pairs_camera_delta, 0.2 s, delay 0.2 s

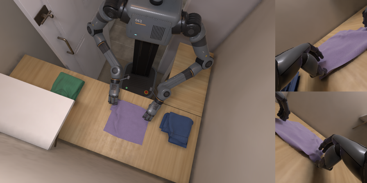R -159 66 1089, -8 69 72, -14 71 -70, 38, tips 17 19 123, 26 74 125, 6 74 125, -15 74 121. L 63 166 1075, -31 52 80, 42 -68 60, 36, tips 17 -21 124, 26 -73 124, 6 -73 124, -15 -73 121. Base. Camera 1887, 8 -33 -94

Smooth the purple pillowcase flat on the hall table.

R: position x=-3 y=-3 z=-11 rotation rx=+0.4 ry=+0.3 rz=-0.1 grip=+4 thumb thumb_x=-1 thumb_y=-4 thumb_z=+0 index index_x=+0 index_y=+0 index_z=+0 middle middle_x=+0 middle_y=+0 middle_z=+0 ring ring_x=+0 ring_y=+0 ring_z=+0 | L: position x=+1 y=-1 z=-10 rotation rx=+0.4 ry=+0.4 rz=-0.2 grip=+5 thumb thumb_x=-2 thumb_y=+5 thumb_z=-1 index index_x=+0 index_y=-1 index_z=+0 middle middle_x=+0 middle_y=-1 middle_z=+0 ring ring_x=+0 ring_y=-1 ring_z=+0 | base forward=+0 left=+0 turn_left=+0.0
